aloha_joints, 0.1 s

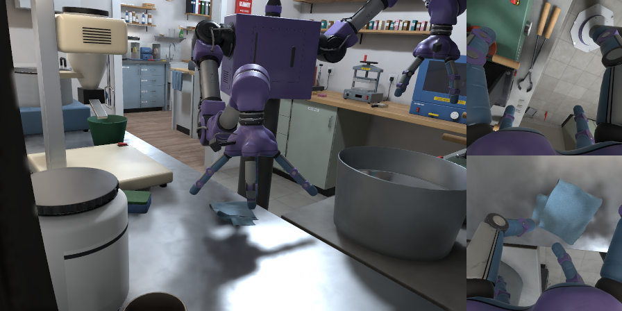R joints 33 1 91 72 -156 -89, 657 -253 55, 14 6 -99, -92 37 -11, 50, tips 0 -35 179, 146 0 158, 0 35 179, -146 0 158. L joints -1 137 118 -70 81 -93, 444 406 299, 0 0 -100, 0 -100 0, 195, tips 0 110 179, 110 0 179, 0 -110 179, -110 0 179. Camera 1398 -534 414, -91 27 -31, 27 96 7
[-0.024, 2.394, 2.054, -1.223, 1.420, -1.631, 1.00, 0.000, 0.110, 0.179, 0.110, 0.000, 0.179, 0.000, -0.110, 0.179, -0.110, 0.000, 0.179, 0.578, 0.025, 1.588, 1.260, -2.724, -1.559, 0.26, 0.000, -0.035, 0.179, 0.146, 0.000, 0.158, 0.000, 0.035, 0.179, -0.146, 0.000, 0.158]

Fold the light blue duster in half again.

[-0.024, 2.395, 2.055, -1.223, 1.420, -1.630, 1.00, 0.000, 0.110, 0.179, 0.110, 0.000, 0.179, 0.000, -0.110, 0.179, -0.110, 0.000, 0.179, 0.594, 0.029, 1.570, 1.222, -2.695, -1.443, 0.25, 0.000, -0.034, 0.179, 0.146, 0.000, 0.158, 0.000, 0.033, 0.178, -0.146, 0.000, 0.158]
